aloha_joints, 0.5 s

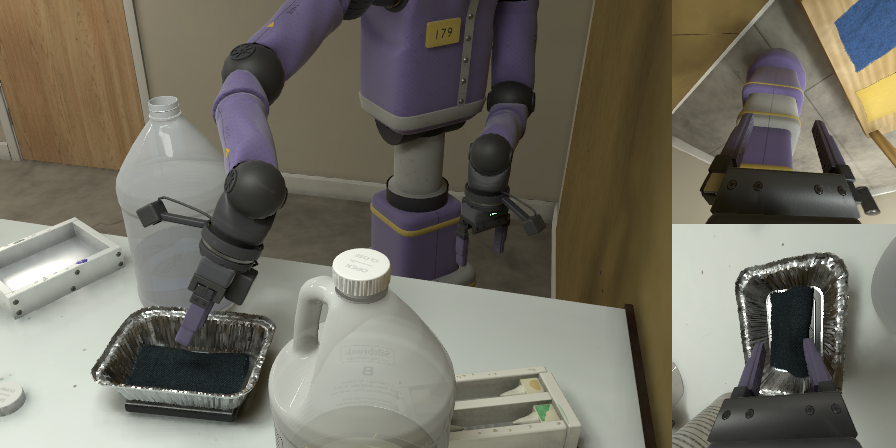R joints 42 62 -43 53 42 -73 -61, 320 -542 952, -4 -50 -87, -80 53 -27, 44. L joints 10 0 -50 90 6 -95 50, 225 -29 831, 0 0 -100, 0 -100 0, 68. Torso joints 470. Camera 922 -674 1428, -76 41 -50, 48 88 -2
[0.169, 0.002, -0.870, 1.579, 0.100, -1.660, 0.875, 1.00, 0.728, 1.085, -0.756, 0.927, 0.734, -1.276, -1.067, 0.64, 0.470]

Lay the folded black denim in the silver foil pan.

[0.170, 0.002, -0.869, 1.579, 0.101, -1.661, 0.874, 1.00, 0.709, 1.373, -0.739, 1.413, 0.899, -1.528, -0.915, 1.00, 0.469]
